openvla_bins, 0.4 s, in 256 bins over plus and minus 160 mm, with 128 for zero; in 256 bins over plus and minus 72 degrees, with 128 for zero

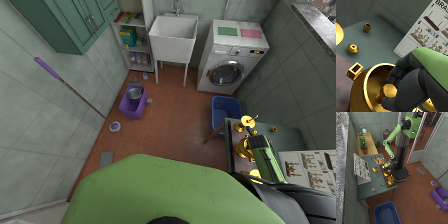R 512 216 687, 0 44 90, 100 4 -2, 25, tips 16 30 125, 24 70 125, 6 70 125, -10 41 61. Base. Camera 886, 0 -48 -88

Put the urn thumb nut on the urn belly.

128 128 128 128 122 113 79 128 125 128 128 130 128 128 128 128 128 128 128 128 128 128
